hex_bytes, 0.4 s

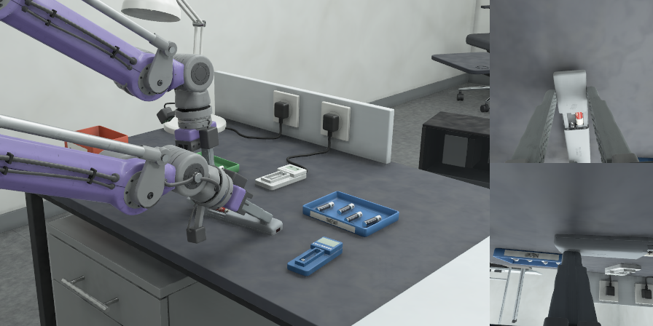R 34 509 1135, 57 58 58, -71 1 70, 0. L -81 505 1229, 9 99 -6, 58 0 82, 37. Camera 540, 0 34 94, 100 0 0

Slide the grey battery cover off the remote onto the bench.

7EE8037E3800800800FE6A1680381C800800800AFF
